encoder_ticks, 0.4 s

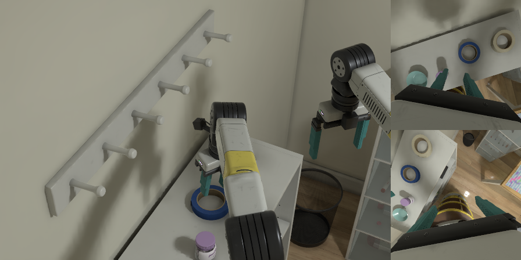R joints -10 6 0 74 -9 101 9, 495 -155 302, 0 0 -100, 0 -100 0, 110. L joints -13 9 -2 90 -14 77 27, 557 140 195, 14 6 -99, 24 -97 -3, 46. Camera -504 525 1427, 70 -22 -68, -30 -95 0
1930,2121,2053,2886,1943,3203,2151,110,1897,2146,2029,3069,1887,2920,2361,46

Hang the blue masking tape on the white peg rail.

1930,2121,2053,2886,1943,3203,2151,110,1875,2191,2006,3183,1806,2709,2558,46
